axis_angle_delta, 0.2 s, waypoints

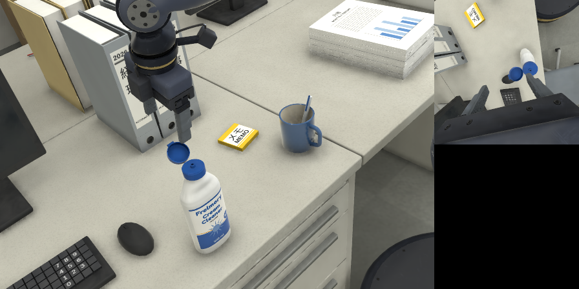R 636 23 278, 13 -12 -98, -70 69 -18, 84. Camera 438 601 706, 16 -75 -64, -98 -7 -17

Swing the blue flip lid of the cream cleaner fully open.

position: -2.3 1.5 3.4; gripper: 10.4
